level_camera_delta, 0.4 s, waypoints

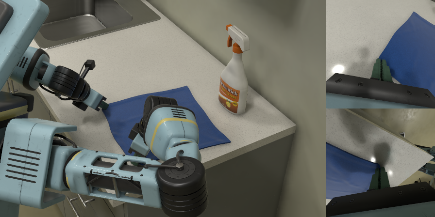R -59 990 1039, -31 94 14, -39 1 -92, 3. L -173 989 1283, 43 76 48, 74 1 -68, 4. Camera 1007, 1 61 79, 100 -1 0

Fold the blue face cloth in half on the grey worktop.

R504475501500500500500 L504475500500500501502
